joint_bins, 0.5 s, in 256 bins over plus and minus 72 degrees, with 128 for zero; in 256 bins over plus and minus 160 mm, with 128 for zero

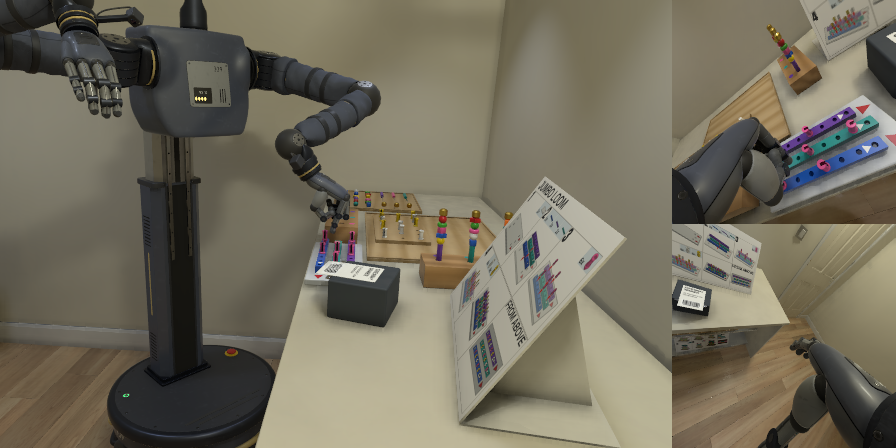R joints 68 97 -48 130 78 -77 46, 416 -401 351, 0 0 -100, 98 -18 0, 96, tips 15 -30 113, 21 123 113, 4 124 114, -13 124 110, -29 118 91. L joints 79 19 -108 102 48 -97 136, 499 89 82, 0 0 -100, -69 -72 0, 0, tips 21 -44 80, 17 -48 125, 6 -43 75, -10 -40 66, -22 -38 60. Torso joints 748. Base. Camera 1310 -761 410, -66 70 -26, 72 69 4

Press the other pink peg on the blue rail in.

128 128 127 128 128 129 128 255 128 128 128 128 128 128 128 128 128 128 128 128 128 128 128 126 132 125 142 126 123 137 0 128 128 128 129 130 128 128 128 128 128 128 128 128 128 128 130 128 128 128
